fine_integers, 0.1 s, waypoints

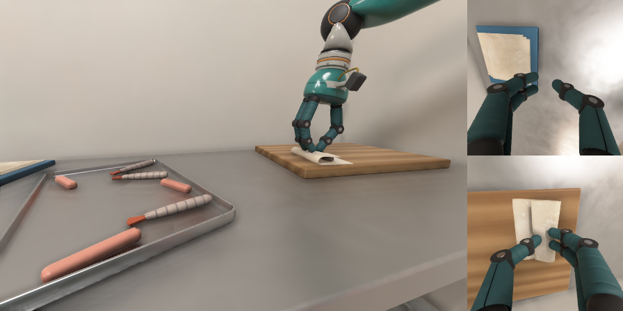R 498 -311 898, 1 14 -99, 10 98 14, 10, tips 0 -14 145, 12 13 146, -12 13 147. L 495 323 938, 24 0 -97, -97 1 -24, 21, tips 0 20 145, 12 -18 147, -12 -18 147. Base. Head -18 12. Camera 183 -29 957, 93 -30 -21, -31 -95 0
49760,-31082,89842,1508,31237,2272,986,0,-1412,14514,1151,1265,14647,-1151,1304,14656,49494,32252,93829,-20803,21009,-2529,2091,0,1964,14535,1151,-1838,14655,-1151,-1835,14670,0,0,0,-3126,2092

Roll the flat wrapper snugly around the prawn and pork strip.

49741,-31109,89646,1514,31262,2266,1153,0,-1593,14591,1151,1340,14682,-1152,1315,14694,49463,32153,93843,-20821,21050,-2604,2093,0,1976,14534,1152,-1799,14612,-1151,-1845,14701,42,12,-3,-3122,2092
